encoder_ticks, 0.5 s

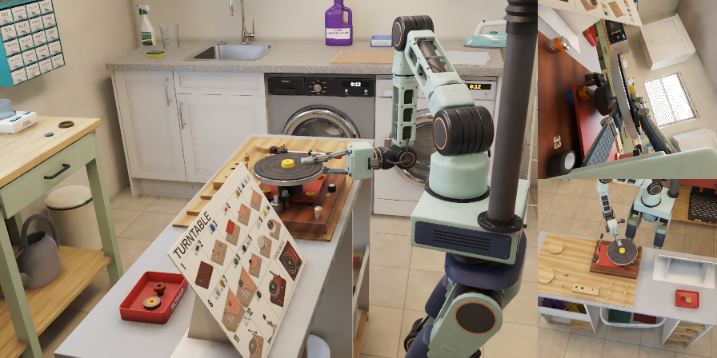R joints 55 58 3 127 88 89 -95, 449 -86 151, 79 61 3, -2 -3 100, 18. Torso joints 406. Base. Camera -154 1291 803, 43 -80 -42, -89 -45 -6
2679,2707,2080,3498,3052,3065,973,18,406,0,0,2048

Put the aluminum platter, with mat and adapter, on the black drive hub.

2682,2742,2085,3477,3049,3075,959,0,406,0,0,2048
